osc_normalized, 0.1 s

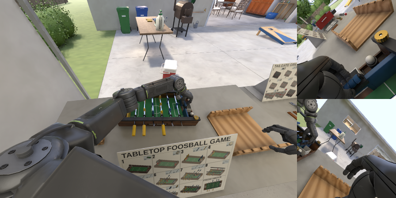R 427 -362 218, 38 14 -91, 86 31 41, 46, tips 13 10 104, 20 68 105, 5 69 105, -8 34 55, -18 32 50. L 611 -49 87, 0 0 -100, -38 92 0, 9, tips 12 -28 104, 20 -49 105, 5 -50 105, -8 -36 48, -18 -35 43. Base. Camera 125 27 609, 62 24 -75, 36 -93 0

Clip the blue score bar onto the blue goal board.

[0.000, 0.000, 0.000, 0.000, 0.000, 0.000, -0.15, 0.000, 0.000, 0.000, 0.000, 0.000, 0.000, 0.000, 0.000, 0.000, 0.000, 0.000, 0.000, 0.000, 0.000, 0.000, -0.001, 0.008, -0.002, 0.000, 0.000, 0.000, 1.00, -0.002, 0.007, 0.004, 0.000, 0.000, 0.000, 0.000, 0.000, 0.000, -0.006, 0.000, 0.005, 0.000, 0.000, 0.000, 0.000, 0.000, 0.000]
